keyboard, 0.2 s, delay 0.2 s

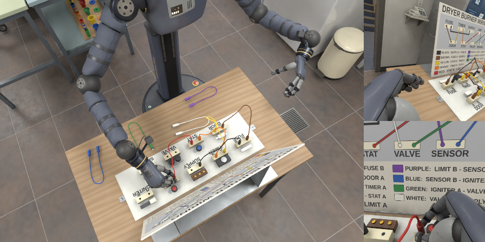R -79 1074 303, 65 75 10, 31 -15 -94, 1, tips 14 35 124, 16 58 125, 7 44 68, -10 41 61, -21 40 55. L 380 991 690, -76 59 -27, -27 9 96, 96, tips 15 12 123, 21 -106 124, 4 -106 125, -13 -107 122, -28 -104 102. Camera 1131, -4 89 46, 100 4 0

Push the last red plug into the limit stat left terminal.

R> f1 x1
